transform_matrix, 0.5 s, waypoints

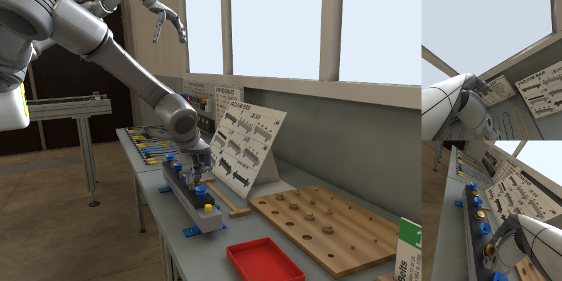R 475 -525 94, 1 0 -100, 79 62 0, 13, tips 15 29 134, 16 70 136, 7 47 80, -10 43 71. L 674 -30 506, 0 0 -100, -100 0 0, 104, tips 9 10 133, 25 -112 135, 6 -113 135, -11 -113 131. Camera 85 -1242 415, 51 82 -24, 84 -54 -5
right matrix: -0.615 0.788 0.006 0.475 0.788 0.615 -0.004 -0.525 -0.007 0.002 -1.000 0.094; gripper: 0.013; thumb: 0.015 0.029 0.134; index: 0.016 0.070 0.136; middle: 0.007 0.047 0.080; ring: -0.010 0.043 0.071
left matrix: 0.000 -1.000 -0.002 0.674 -1.000 0.000 0.002 -0.030 -0.002 0.002 -1.000 0.506; gripper: 0.104; thumb: 0.009 0.010 0.133; index: 0.025 -0.112 0.135; middle: 0.006 -0.113 0.135; ring: -0.011 -0.113 0.131

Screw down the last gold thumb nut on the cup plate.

right matrix: -0.483 0.876 0.008 0.475 0.876 0.483 -0.011 -0.528 -0.014 0.002 -1.000 0.094; gripper: 0.000; thumb: 0.016 0.039 0.131; index: 0.018 0.059 0.133; middle: 0.007 0.047 0.074; ring: -0.010 0.043 0.066
left matrix: 0.000 -1.000 -0.001 0.674 -1.000 0.000 0.001 -0.030 -0.001 0.001 -1.000 0.506
